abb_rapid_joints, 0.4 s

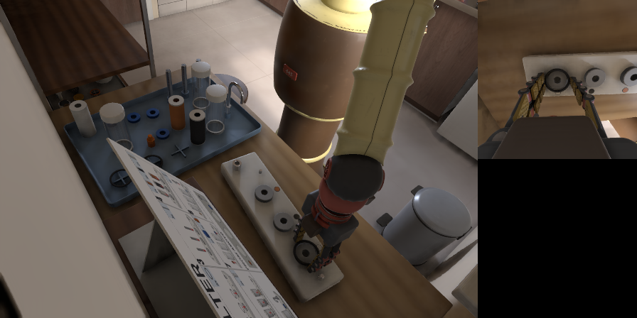R joints -42 50 26 66 1 38 49, 537 466 74, -1 0 -100, -12 -99 0, 58. Torso joints 375. Base. Camera 873 583 720, -42 -48 -77, -81 58 8
MoveAbsJ [-42.4,50.4,26.5,65.8,0.6,37.6,48.8], vmax, fine, tool0;
g_MoveTo 57.6;
Set_torso [375.0];
Set_base [0.0,0.0,0.0];

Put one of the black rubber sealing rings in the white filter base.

MoveAbsJ [-42.4,51.0,26.6,65.4,0.6,37.1,48.8], vmax, fine, tool0;
g_MoveTo 50.0;
Set_base [0.2,0.0,0.0];
